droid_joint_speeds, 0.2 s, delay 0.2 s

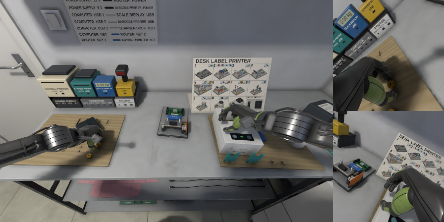R joints 94 77 -103 130 42 -43 74, 462 -229 971, 23 26 -94, 96 8 26, 29, tips 15 25 125, 23 69 125, 6 69 125, -10 40 66, -22 39 59. L joints 70 74 -93 118 38 -50 64, 455 311 843, 2 0 -100, -100 1 -2, 30, tips 15 -24 124, 24 -70 125, 6 -70 125, -10 -40 66, -22 -39 60. Torso joints 407. Base. Head 0 43. Camera 104 0 1380, 73 0 -69, 0 -100 0

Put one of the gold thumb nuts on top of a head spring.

[0.00, 0.00, 0.00, 0.00, 0.00, 0.00, 0.00, 0.69, 0.000, 0.000, 0.000, 0.000, 0.000, 0.000, 0.000, 0.000, 0.000, 0.000, 0.000, 0.000, 0.000, 0.000, 0.000, 0.00, 0.00, 0.00, 0.00, 0.00, 0.00, 0.00, 0.77, 0.000, -0.010, 0.000, 0.000, 0.011, 0.000, 0.000, 0.010, 0.000, 0.000, 0.000, 0.000, 0.000, 0.000, 0.000, 0.000, 0.000, 0.000, 0.00, 0.00, 0.00]
